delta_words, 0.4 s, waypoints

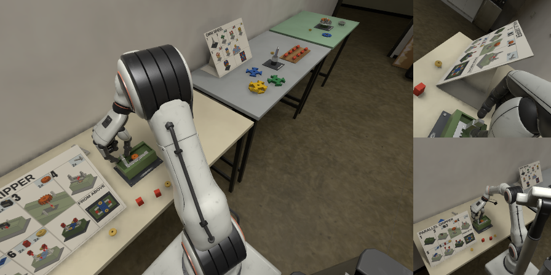R -345 637 474, 0 100 -2, -73 -1 -68, 11, tips 21 43 176, 22 89 178, 9 62 103, -15 58 89, -31 56 82. Base. Camera 756, 0 74 67, 100 0 0

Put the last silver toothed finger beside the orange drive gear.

R left 8 up 58 away 42 cw 24 open 1t500500500i500500500m500500502r500500505l501499502
